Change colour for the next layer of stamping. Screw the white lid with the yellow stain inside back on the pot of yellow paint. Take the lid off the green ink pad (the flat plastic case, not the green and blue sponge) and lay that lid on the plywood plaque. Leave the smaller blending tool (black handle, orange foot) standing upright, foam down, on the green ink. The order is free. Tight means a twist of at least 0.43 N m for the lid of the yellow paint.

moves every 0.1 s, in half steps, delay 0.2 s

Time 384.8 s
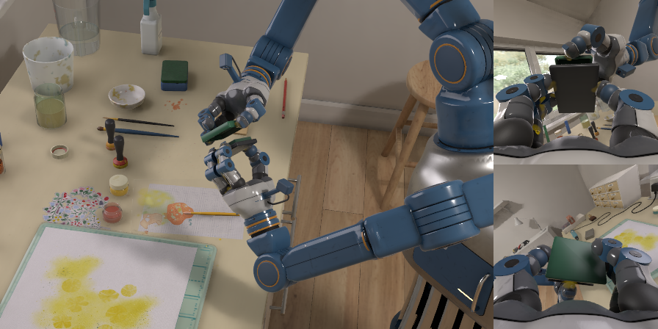C538 R501716549462509408426557536058t500458616i515529615m485548617e563656635 L505725539462437567567531567050t500536615i515464617m484464617e586712488

hold
hold
hold
hold
hold
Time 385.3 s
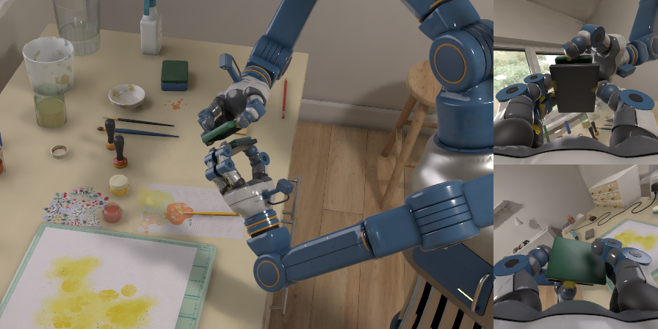C538 R501716549462509408426557536058t500458616i515529615m484548617e563656635 L505725539462437567567531567050t500536615i515464617m485464617e586712488

hold
hold
hold
hold
hold
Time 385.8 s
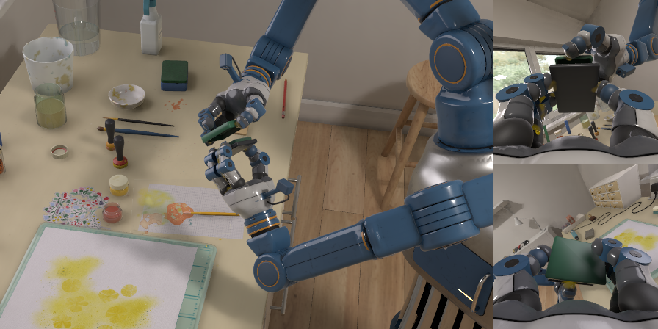C538 R501716549462509408426557536058t500458616i515529615m484548617e563656635 L505725539462437567567531567050t500536615i515464617m485464617e586712488

hold
hold
Rm503479497
hold
hold
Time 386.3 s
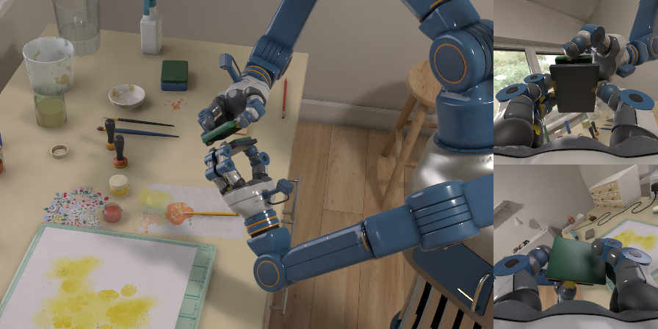C538 R501716549462509408426557536058t500458616i515529615m484548617e563656635 L505725539462437567567531567050t500536615i515464617m485464617e586712488

hold
hold
hold
hold
hold
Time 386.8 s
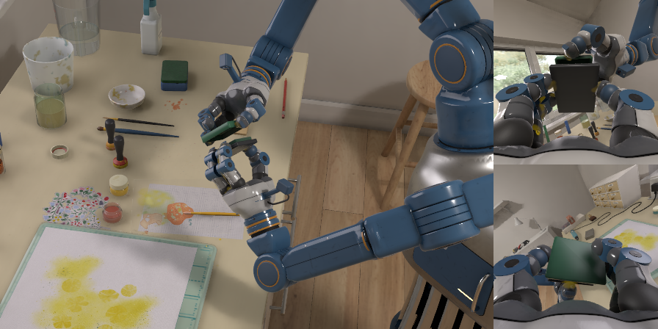C538 R501716549462509408426557536058t500458616i515529615m484548617e563656635 L505725539462437567567531567050t500536615i515464617m485464617e586712488

hold
hold
hold
hold
hold
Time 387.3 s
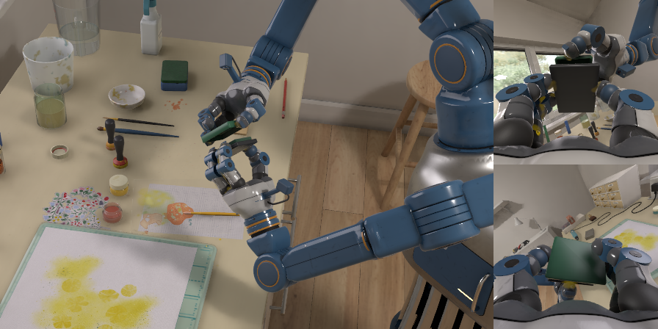C538 R501716549462509408426557536058t500458616i515529615m484548617e563656635 L505725539462437567567531567050t500536615i515464617m485464617e586712488

hold
hold
Rm504479497
hold
hold
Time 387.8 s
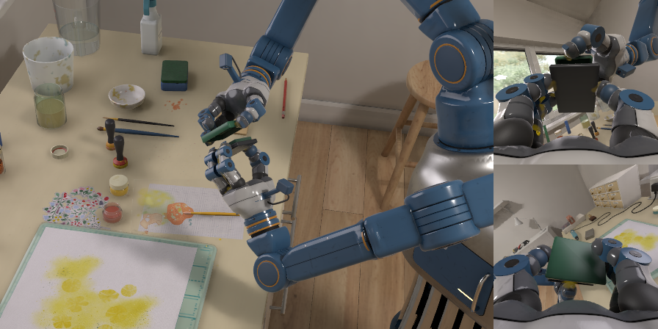C538 R501716549462509408426557536058t500458616i515529615m484548617e563656635 L505725539462437567567531567050t500536615i515464617m485464617e586712488

hold
hold
hold
hold
hold
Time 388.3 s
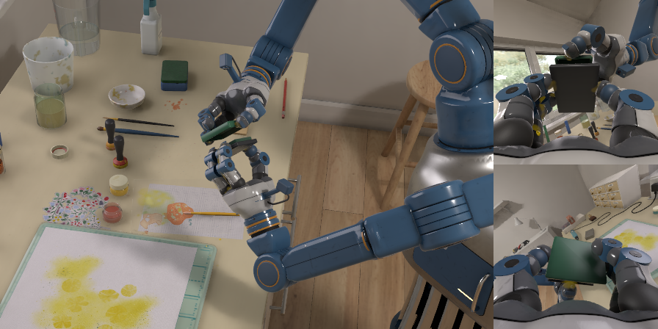C538 R501716549462509408426557536058t500458616i515529615m485548617e563656635 L505725539462437567567531567050t500536615i515464617m485464617e586712488

hold
hold
hold
hold
hold
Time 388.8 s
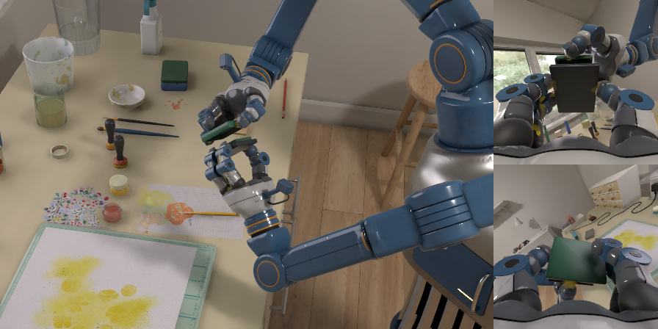C538 R501716549462509408426557536058t500458616i515529615m485548617e563656635 L505725539462437567567531567050t500536615i515464617m485464617e586712488

hold
hold
hold
hold
hold
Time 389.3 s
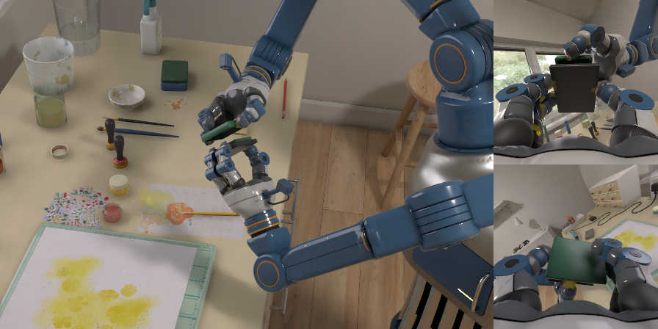C538 R501716549462509408426557536058t500458616i515529615m485548617e563656635 L505725539462437567567531567050t500536615i515464617m485464617e586712488

Li499512496
hold
hold
hold
R500498508500502500500
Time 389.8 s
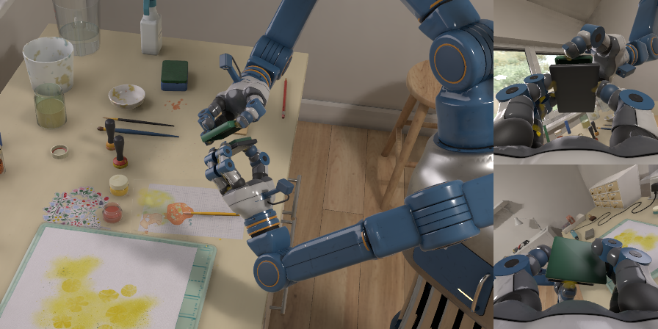C538 R501716549462509408426557536058t500458616i515529615m485548617e563656635 L505725539462437567567531567050t500536615i515465617m485464617e586712488

R496498519504504499500
R492500534508508498500
R489504549510512500500m502479497
R490512565515516501500
R495522576518520500500
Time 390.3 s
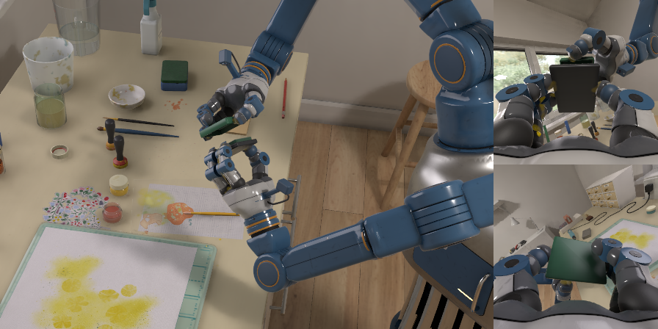C538 R500716553459511409428557540058t500458616i515529615m485548617e565654635 L505725539462437567567531567050t500536615i515465617m485464617e586712488

R500534584522524500500
R505542589524526499500e533484512
R507548590524526499500
R510552592524526499500 Lt500487497i500512497m499512497
R510554592526528499500
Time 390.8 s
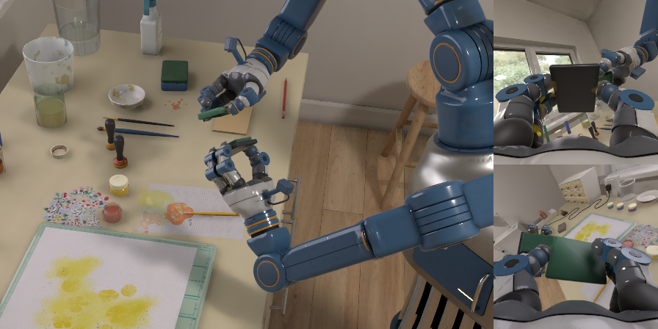C538 R499723573442527423438547563058t500458616i515529615m485548617e573647636 L505725539462437567567531567050t500536615i515465617m485464617e586712488

R508554592526528499500
R510552592526528499500
R510550594526528499500
R510550594526528499500
R510552592526528499500
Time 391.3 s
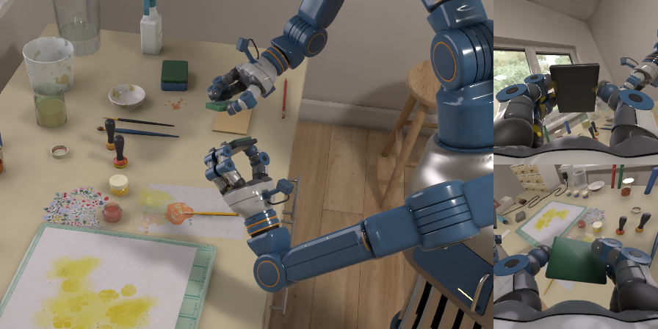C538 R502738599426543448457529586058t500458616i515529615m485548617e578647640 L505725539462437568567531567050t500536616i515465617m484464617e586712488

R508552592526528499500
R508552592524528499500
R509554588524526499500
R508554582524526499500
R508554572522524500500
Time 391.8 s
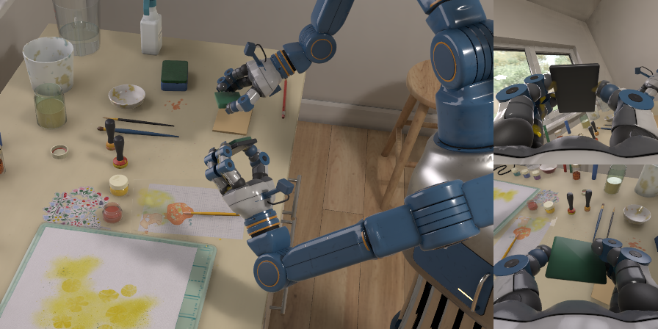C538 R504752624417552481482507598058t500458616i515529615m485548617e578652643 L505725539462437568567531567050t500536616i515465617m484464617e586712488

R508554564518520499500
R506552552514516499500
R504550540512514500500
R501544526508510500500
R499534515506506501500
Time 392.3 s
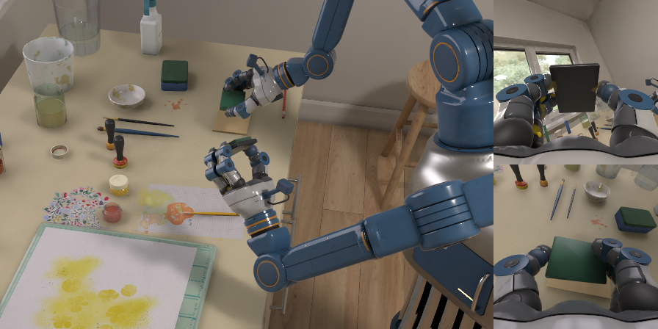C538 R506767643416554507501489599058t500458616i515529615m485548617e573664647 L505725539462437568567531567050t500536616i515465617m484464617e586712488

R499522506
R500512500m501479497
hold
hold
R500500500
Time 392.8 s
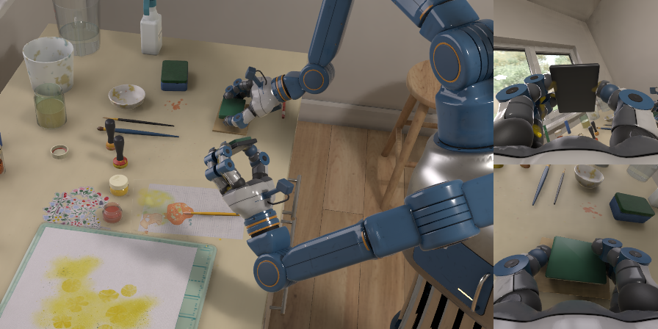C538 R506775647416553514506484598058t500458616i515529615m485548617e571672648 L505725539462437568567531567050t500536616i515465617m484464617e586712488

hold
hold
hold
hold
hold
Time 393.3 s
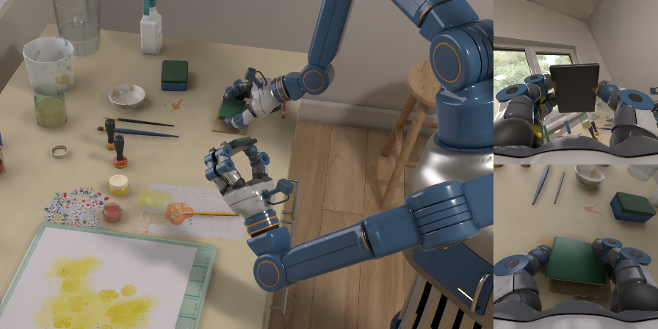C538 R506776647416553514506484598058t500458616i515529615m484548617e571673648 L505725539462437568567531567050t500536616i515465617m484464617e586712488

hold
R502500500
R502504500
R504506499
R504506499
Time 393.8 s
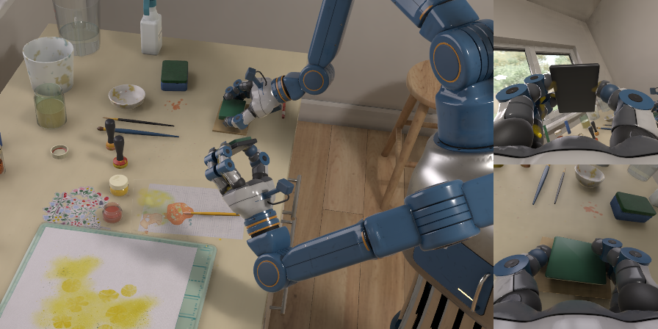C538 R506776647416553514506484598058t500458616i515529615m484548617e571673648 L505725539462437567567531567050t500536616i515465617m484464617e586712488

R502506500
R500504500 Lt500487496m501512497
R500498500
hold
Rm503479497
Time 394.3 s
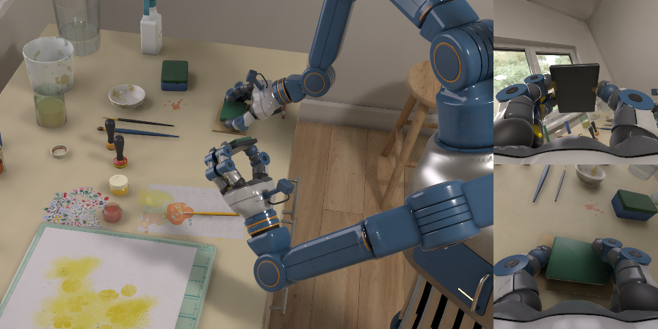C538 R507777646416553514506484599058t500458616i515529615m484548617e571674649 L506725539462437567567531567050t500536616i515465617m484464617e586712488

hold
hold
hold
hold
R502500500
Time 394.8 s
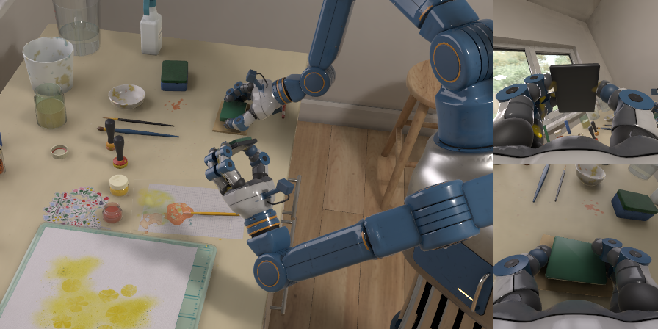C538 R506777646416553514506484599058t500458616i515529615m484548617e571674648 L505725539462437568567531567050t500536616i515465617m485464617e586712488

hold
hold
hold
hold
hold
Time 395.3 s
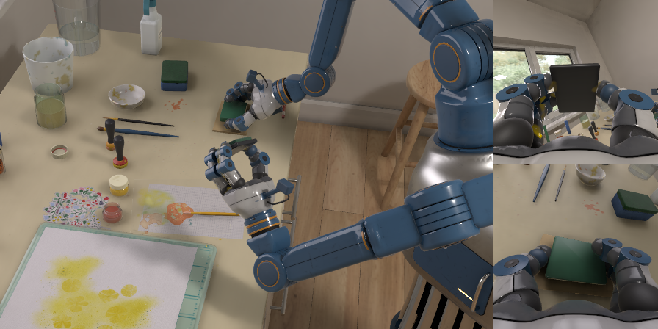C538 R507777646416553514506484598058t500458616i515529615m484548617e571674649 L505725539462437568567531567050t500536616i515465617m485464617e586712488

hold
R500498500t500509498m502484498
Rt500503500m501494500
Rt500499500i500501500m500501500
Rt500499500i500502500m500501500
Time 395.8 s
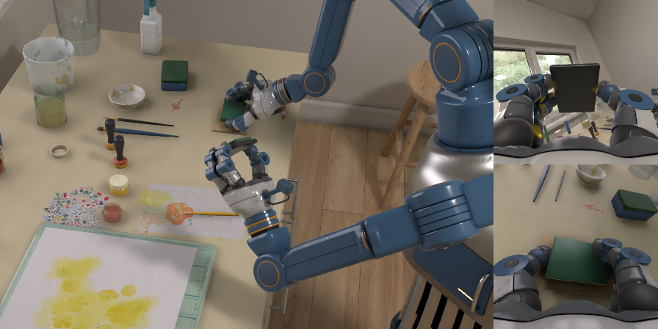C538 R507777646416553514506484598058t500458616i515529615m484548617e571674649 L505725539462437567567531567050t500536616i515465617m485464617e586712488

Rt500498500i500503500m500501500
Rt500498500i500503500m500502500
Rt500494500i500508501m500505500
Rt500488500i500520502m500511500
Rt500488500i500520502m501509500
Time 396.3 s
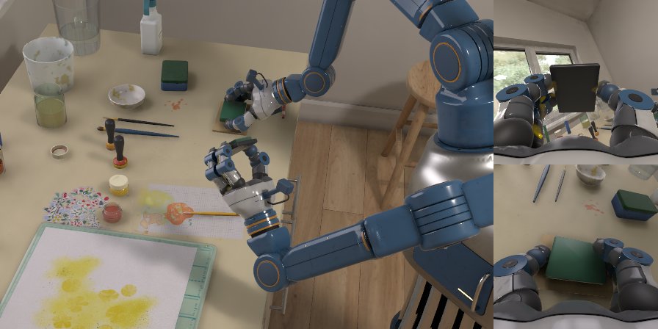C538 R507777646416553514506484598063t500455616i515531615m484551617e571673648 L505725539462437568567531567050t500536616i515465617m485464617e586712488

Rt500489499i500516501m501505500
Rt500493499i500509500m500499500
Rt500499500m500497500
Rt500502500i500503500m500496500
Rm500495500
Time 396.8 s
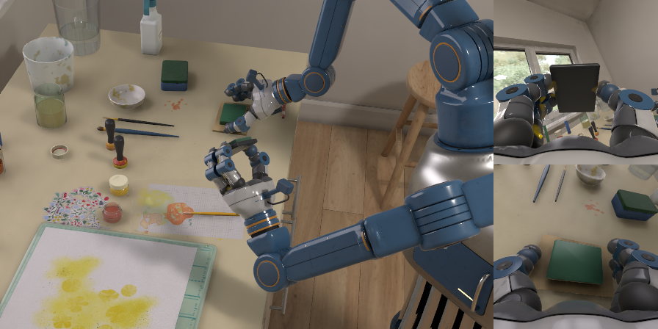C538 R507777646416553514506484599090t500443616i515551618m485559617e571673648 L505725539462437568567531567050t500536616i515465617m485464617e586712488

hold
hold
hold
hold
hold
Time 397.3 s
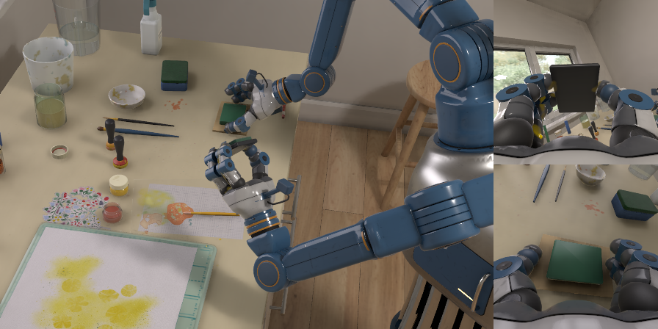C538 R507777646416553514506484598087t500444616i515553618m485554617e571673648 L505725539462437568567531567050t500536616i515465617m485464617e586712488

hold
hold
hold
hold
hold
